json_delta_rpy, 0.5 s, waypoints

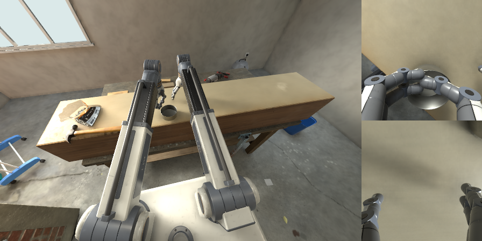R 683 -170 281, 0 0 -100, 0 100 0, 126, tips 0 -75 146, 12 74 147, -12 74 147. L 572 -2 321, 1 0 -100, 72 -69 0, 0, tips 0 6 128, 12 -4 130, -12 -4 130. Camera 35 -16 844, 60 -13 -79, -21 -98 0

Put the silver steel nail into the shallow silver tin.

{"right": {"position": {"x": 0.1, "y": -0.3, "z": 0.5}}, "left": {"position": {"x": -23.5, "y": -47.3, "z": -10.5}, "rotation": {"roll": -0.2, "pitch": 0.2, "yaw": 0.0}, "thumb": {"thumb_x": 0.0, "thumb_y": -1.5, "thumb_z": -0.9}, "index": {"index_x": 0.0, "index_y": 0.6, "index_z": -0.4}, "middle": {"middle_x": 0.0, "middle_y": 0.6, "middle_z": -0.4}}}
